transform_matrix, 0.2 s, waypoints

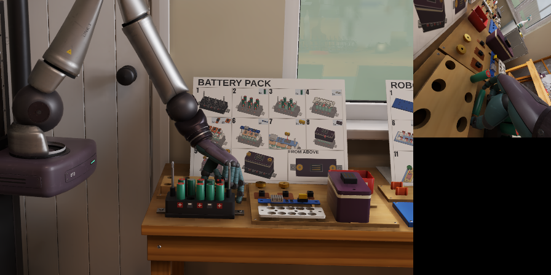R 483 88 8, -2 -26 -97, 100 -8 0, 49, tips 15 3 124, 15 91 126, 6 44 74, -10 40 66, -21 39 60. Base. Camera 734 -1326 475, -20 96 -22, 98 20 1
matrix: 0.082 0.996 -0.021 0.483 0.962 -0.085 -0.260 0.088 -0.261 0.001 -0.965 0.008; gripper: 0.049; thumb: 0.015 0.003 0.124; index: 0.015 0.091 0.126; middle: 0.006 0.044 0.074; ring: -0.010 0.040 0.066; little: -0.021 0.039 0.060
base: 0.000 0.000 0.000

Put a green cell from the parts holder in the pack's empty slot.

matrix: 0.081 0.996 -0.021 0.483 0.962 -0.084 -0.260 0.088 -0.261 0.001 -0.965 0.008; gripper: 0.042; thumb: 0.015 0.009 0.124; index: 0.015 0.087 0.126; little: -0.022 0.039 0.059
